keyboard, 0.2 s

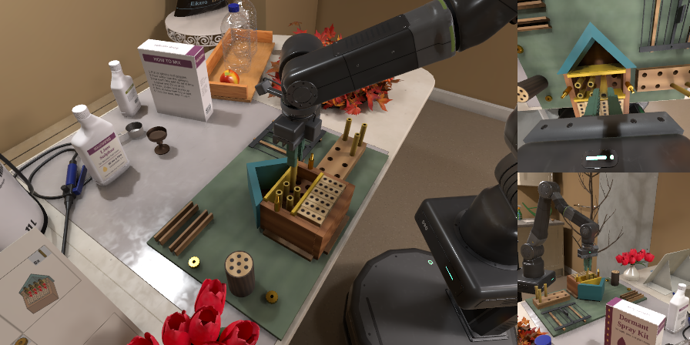R 68 485 500, 0 100 0, 57 0 82, 14. Camera 671, -2 73 69, 100 2 0

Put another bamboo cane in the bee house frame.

> f1 x6
